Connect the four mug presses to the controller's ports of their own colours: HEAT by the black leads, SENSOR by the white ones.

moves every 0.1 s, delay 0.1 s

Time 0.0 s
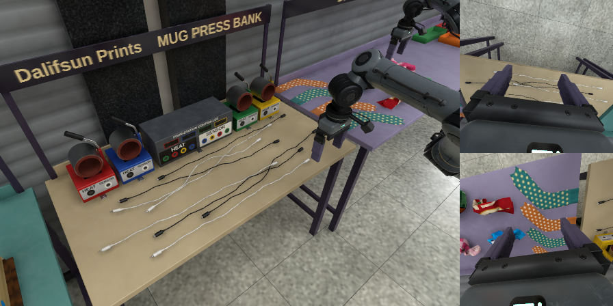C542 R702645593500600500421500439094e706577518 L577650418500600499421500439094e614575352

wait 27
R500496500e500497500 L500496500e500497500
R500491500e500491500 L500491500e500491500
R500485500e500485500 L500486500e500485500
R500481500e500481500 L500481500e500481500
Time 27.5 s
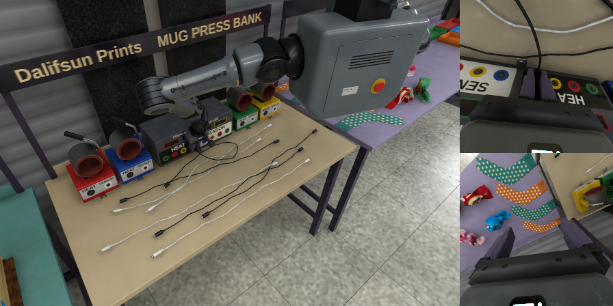C542 R639601614500600500405500470094e617532543 L458722507479594526421499439013e447609433

hold
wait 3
L495497507
L497498504
L499500502
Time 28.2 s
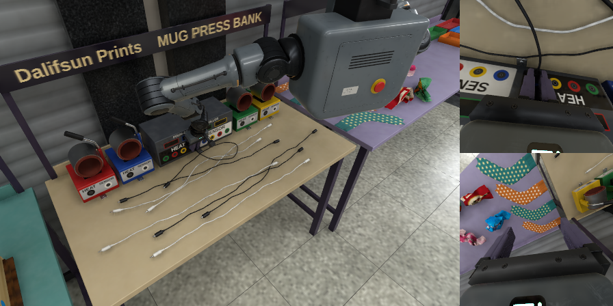C542 R639601614500600500405500470094e617532543 L458722507479594526421499439013e447609433

L501501499
L502502498
L503503496
hold
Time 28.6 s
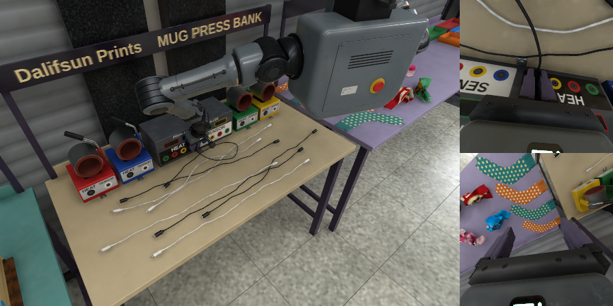C542 R638600615500600500405500470094e617532543 L458723507477593528421500438013e447609432

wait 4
L503502497499500499515
L502501498499500499513
hold
L501501499499500499500
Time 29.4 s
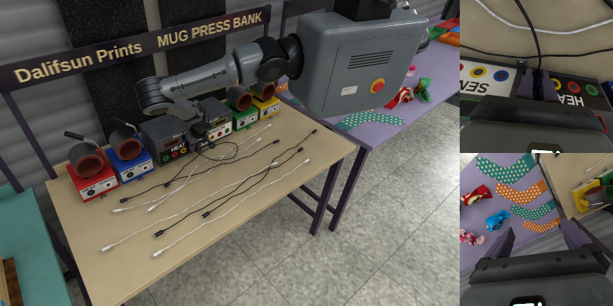C542 R638600614500600500405500470094e617532543 L459723506477593528421500438026e447609432

hold
hold
hold
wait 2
L502494498
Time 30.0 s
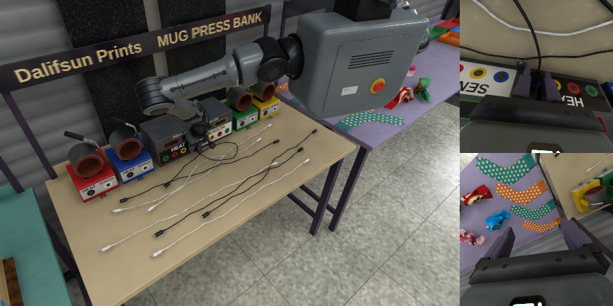C542 R638600614500600500405500470094e617532543 L459723506478594528421500438026e447609432

L505488496500501500500
L510482494500503500500
L517477495500506500500
L525477499500510500500
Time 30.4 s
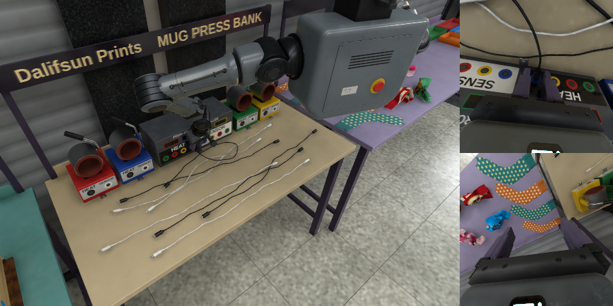C542 R638600614500600500405500470094e617532543 L461718505479593528420500440026e446605431

L532480504500514500500
L533486508500517500500
L531492511500517500500
L530495513500517500500
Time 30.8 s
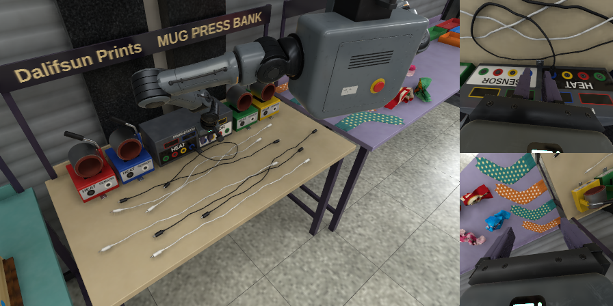C542 R638600614500600500405500470094e617532543 L474709506485593532410500457026e446602430

L529496514500517500500
L529497514499517500500
L529498514499517500500
L530499513500517500500e502515514
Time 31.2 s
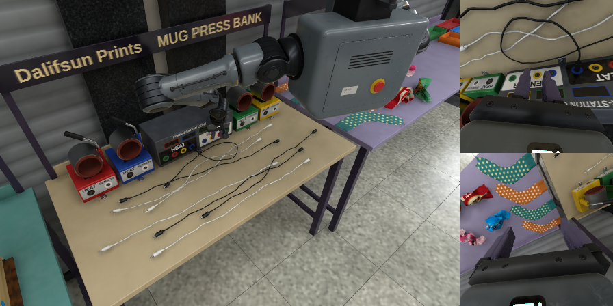C542 R638600614500600500405500470094e617532543 L487707512493594535402499482026e446609434

L530500512500517500497
L529501513500517500507
L530502513500517499500
L530502512500517500500
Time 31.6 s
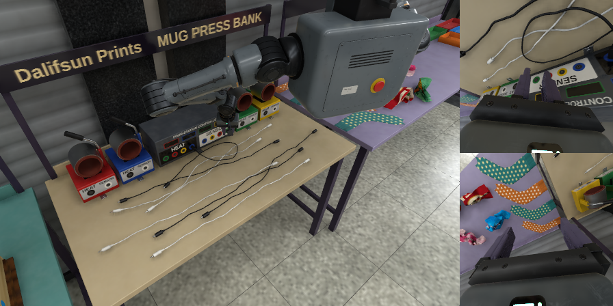C542 R638600614500600500405500470094e616532543 L501707518503594535400499509026e448616441

L529502512500517500500
L529503512500517500500
L529504513500517500500
L530506512500517500500
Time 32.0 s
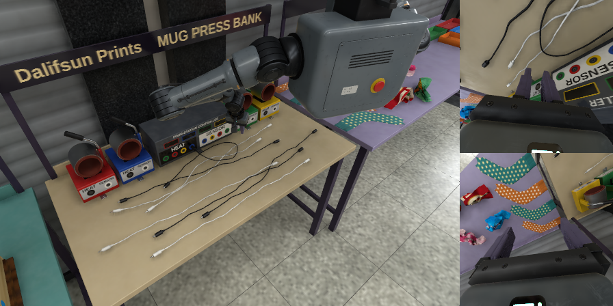C542 R638600614500600500405500470094e616532543 L514708524512594533406499535023e451625449

L529509512500517500500
L529516512500517500500
L529521512500516500500
L525524510500512500500
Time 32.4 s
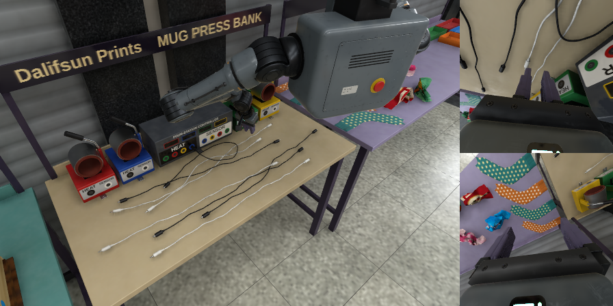C542 R638600614500600500405500470094e616532543 L527713529520594529419499559023e457634458

L518524508500508500500
L511519504500505500500
L505513502
L502506501
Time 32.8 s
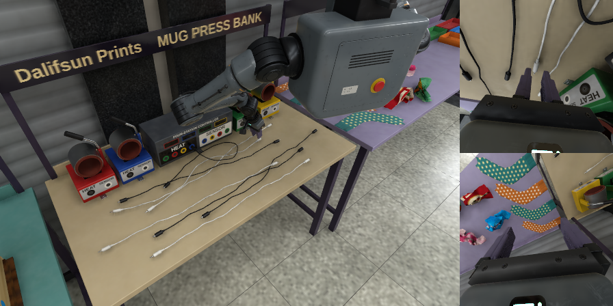C542 R638600614500600500405500470094e616532543 L536723533524594526428499570023e464642464

hold
hold
L499500500
hold
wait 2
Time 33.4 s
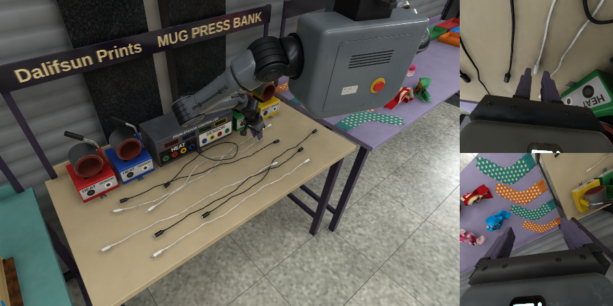C542 R638600614500600500405500470094e616532543 L536725533524594526428499570023e464642464

L501507501e501500504
L502513501499501500500
L502514502
L502513502
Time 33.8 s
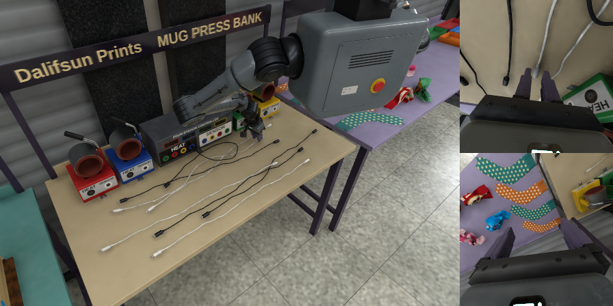C542 R638600614500600500405500470094e616532543 L537728533524594525429500570023e465643465

L501508500
hold
L499500501
L499500501500500499477
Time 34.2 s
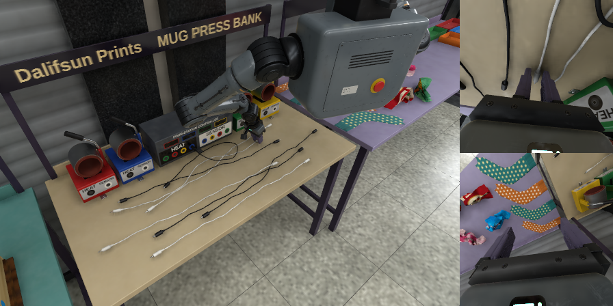C542 R638600614500600500405500470094e616532543 L537731534524594525429500570023e466644466

hold
hold
hold
hold
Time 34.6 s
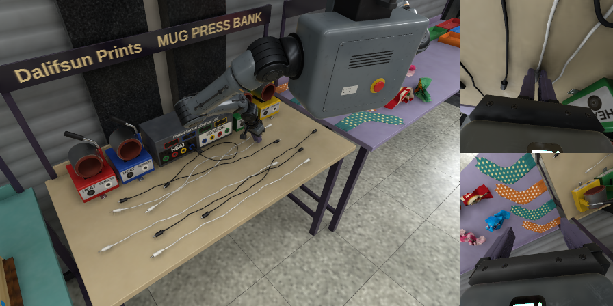C542 R638600614500600500405500470094e616532543 L537731534525594525429501570011e466644466

hold
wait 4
L500494499
L499488499500499500500
L495480497500497501500
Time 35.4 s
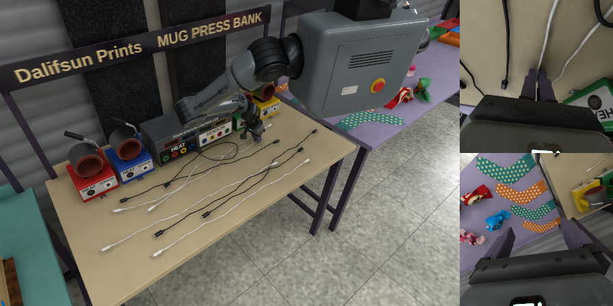C542 R638600614500600500405500470094e616532543 L537730534525594525429501570010e466644465

L493474494500495500500
L489471491500491500500
L484473488500487500500
L481478487500485500500
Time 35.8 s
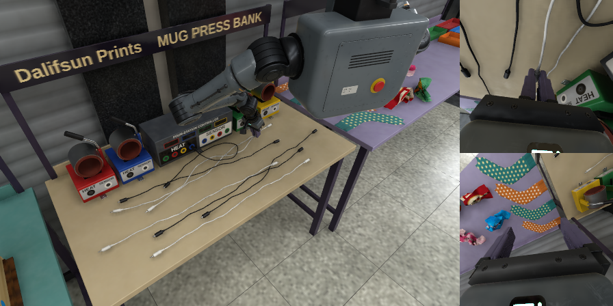C542 R638600614500600500405500470094e617532543 L534719531523594527423500564010e461639462

L481483486500484500500
L481488486500483500500
L481493486499484500500
L481496486500484500500
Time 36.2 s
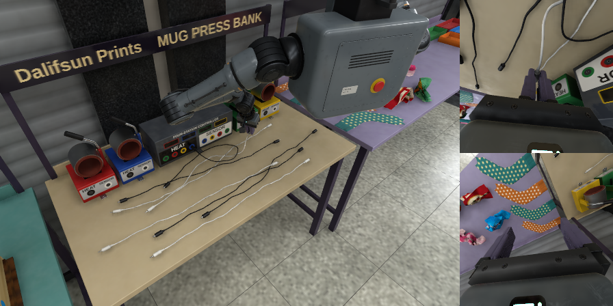C542 R638600614500600500405500470094e617532543 L525711525515594532410500543010e456633454

L481497486500483500500
L481499485500483500500
L481500486500484500500
L481500486500484501500
